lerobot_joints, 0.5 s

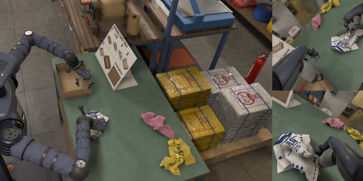R joints 79 41 -96 116 39 -63 88, 522 -71 880, 1 21 -98, 100 8 3, 0, tips 17 34 125, 23 50 126, 7 48 126, -10 43 56, -22 42 51. L joints 94 62 -89 118 80 -64 36, 498 194 993, -12 -5 -99, -90 42 9, 50, tips 15 -14 124, 24 -80 126, 6 -80 125, -10 -40 66, -21 -39 60. Torso joints 664. Base. Camera 226 -1037 2270, 33 62 -72, 93 -36 11
{"right_j1.pos": 79.4, "right_j2.pos": 41.3, "right_j3.pos": -96.4, "right_j4.pos": 116.5, "right_j5.pos": 38.9, "right_j6.pos": -62.7, "right_j7.pos": 88.0, "right_grip.pos": 0, "right_thumb_x.pos": 16.7, "right_thumb_y.pos": 34.0, "right_thumb_z.pos": 125.1, "right_index_x.pos": 22.9, "right_index_y.pos": 49.8, "right_index_z.pos": 125.5, "right_middle_x.pos": 6.7, "right_middle_y.pos": 48.1, "right_middle_z.pos": 125.7, "right_ring_x.pos": -10.1, "right_ring_y.pos": 42.6, "right_ring_z.pos": 55.6, "right_little_x.pos": -21.9, "right_little_y.pos": 41.9, "right_little_z.pos": 50.7, "left_j1.pos": 93.5, "left_j2.pos": 61.8, "left_j3.pos": -88.6, "left_j4.pos": 117.7, "left_j5.pos": 80.1, "left_j6.pos": -63.7, "left_j7.pos": 35.7, "left_grip.pos": 52, "left_thumb_x.pos": 14.9, "left_thumb_y.pos": -14.4, "left_thumb_z.pos": 124.1, "left_index_x.pos": 24.1, "left_index_y.pos": -79.6, "left_index_z.pos": 125.6, "left_middle_x.pos": 6.3, "left_middle_y.pos": -79.5, "left_middle_z.pos": 125.4, "left_ring_x.pos": -9.7, "left_ring_y.pos": -40.2, "left_ring_z.pos": 66.3, "left_little_x.pos": -21.2, "left_little_y.pos": -38.9, "left_little_z.pos": 59.7, "t1.pos": 663.8, "forward.pos": 0.0, "left.pos": 0.0, "turn_left.pos": 0.0}

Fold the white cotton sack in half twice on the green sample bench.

{"right_j1.pos": 81.1, "right_j2.pos": 42.9, "right_j3.pos": -97.9, "right_j4.pos": 113.0, "right_j5.pos": 45.5, "right_j6.pos": -51.9, "right_j7.pos": 72.6, "right_grip.pos": 0, "right_thumb_x.pos": 17.4, "right_thumb_y.pos": 60.8, "right_thumb_z.pos": 114.1, "right_index_x.pos": 20.5, "right_index_y.pos": 37.5, "right_index_z.pos": 119.9, "right_middle_x.pos": 4.6, "right_middle_y.pos": 35.9, "right_middle_z.pos": 118.7, "right_ring_x.pos": -10.2, "right_ring_y.pos": 42.9, "right_ring_z.pos": 55.3, "right_little_x.pos": -21.3, "right_little_y.pos": 41.0, "right_little_z.pos": 51.4, "left_j1.pos": 93.5, "left_j2.pos": 61.7, "left_j3.pos": -88.6, "left_j4.pos": 117.6, "left_j5.pos": 80.1, "left_j6.pos": -63.7, "left_j7.pos": 35.8, "left_grip.pos": 53, "left_thumb_x.pos": 14.8, "left_thumb_y.pos": -14.5, "left_thumb_z.pos": 124.1, "left_index_x.pos": 24.0, "left_index_y.pos": -79.2, "left_index_z.pos": 125.4, "left_middle_x.pos": 6.0, "left_middle_y.pos": -79.5, "left_middle_z.pos": 124.9, "left_ring_x.pos": -9.7, "left_ring_y.pos": -40.2, "left_ring_z.pos": 66.4, "left_little_x.pos": -20.9, "left_little_y.pos": -38.8, "left_little_z.pos": 59.1, "t1.pos": 663.8, "forward.pos": 0.0, "left.pos": 0.0, "turn_left.pos": 0.0}
